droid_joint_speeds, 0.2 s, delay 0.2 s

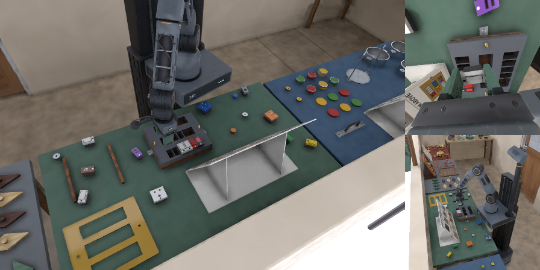R joints 49 24 124 -1 32 49, 300 -278 129, 0 -1 -100, -99 13 0, 44. Torso joints 568. Base. Camera 837 -615 919, -45 44 -78, 65 76 6

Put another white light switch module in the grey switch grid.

[-0.10, 0.14, -0.03, 0.00, -0.14, 0.15, 0.62, 0.000, 0.000, 0.000, 0.00]
